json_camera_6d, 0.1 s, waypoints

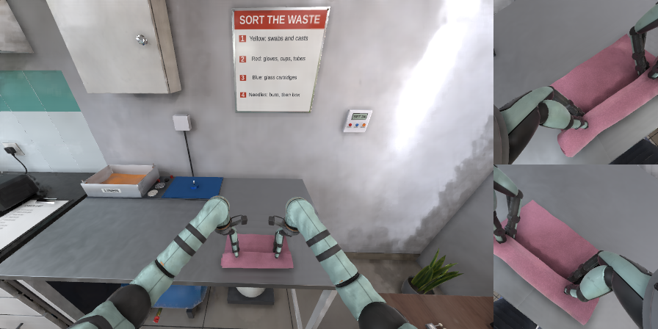R 106 319 590, -26 96 -10, 1 11 99, 0, tips 13 30 105, 18 42 105, 3 42 106. L -38 317 593, 24 96 -11, -1 -10 -99, 0, tips 14 -31 107, 19 -42 106, 4 -43 108. Base. Head 1 27. Camera 599, 0 -87 -50
{"right": {"position": [0.106, 0.319, 0.590], "rotation": [-0.965, -0.258, 0.039, 0.012, 0.106, 0.994], "gripper": 0.000, "thumb": [0.013, 0.030, 0.105], "index": [0.018, 0.042, 0.105], "middle": [0.003, 0.042, 0.106]}, "left": {"position": [-0.038, 0.317, 0.593], "rotation": [0.970, -0.241, 0.012, -0.014, -0.105, -0.994], "gripper": 0.000, "thumb": [0.014, -0.031, 0.107], "index": [0.019, -0.042, 0.106], "middle": [0.004, -0.043, 0.108]}, "base": [0.000, 0.000, 0.000], "head": [0.025, 0.473]}

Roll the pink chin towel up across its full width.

{"right": {"position": [0.106, 0.319, 0.592], "rotation": [-0.965, -0.262, 0.005, 0.013, -0.031, 0.999], "gripper": 0.000, "thumb": [0.013, 0.033, 0.105], "index": [0.018, 0.046, 0.106], "middle": [0.003, 0.046, 0.105]}, "left": {"position": [-0.038, 0.318, 0.595], "rotation": [0.967, -0.252, -0.018, -0.010, 0.031, -0.999], "gripper": 0.000, "thumb": [0.013, -0.037, 0.105], "index": [0.018, -0.042, 0.105], "middle": [0.003, -0.042, 0.106]}, "base": [0.000, -0.001, 0.000], "head": [0.027, 0.474]}
